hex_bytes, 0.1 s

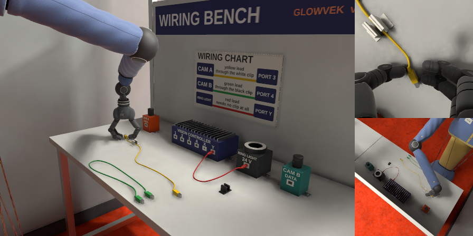R -270 513 1390, 0 100 0, -100 0 3, 30, tips 0 -27 158, 15 25 160, -15 25 160. Base. Camera 518, 0 28 96, 100 -1 0

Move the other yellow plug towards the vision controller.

7FA7FE7A8800800800CFA800800800800800800800800800800800800
